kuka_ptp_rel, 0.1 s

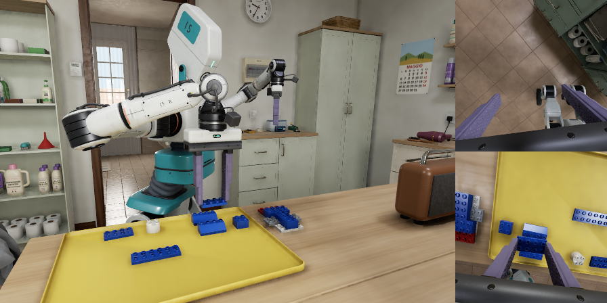R joints 86 90 -67 114 98 -108 73, 335 -448 84, -1 -1 -100, -74 -67 1, 57. L joints 132 60 -97 106 -61 112 -121, 368 301 218, 0 0 -100, 15 -99 0, 128. Torso joints 278. Base. Camera 570 -1047 315, -31 93 -18, 95 31 1

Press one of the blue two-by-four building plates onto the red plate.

R: PTP_REL {A1 -0.12, A2 -2.99, A3 0.14, A4 -0.43, A5 -0.34, A6 -0.21, A7 2.47}
R: GRIP(46.6)
L: PTP_REL {A1 -0.05, A2 0.02, A3 -0.03, A4 0.00, A5 -0.04, A6 -0.04, A7 -0.04}
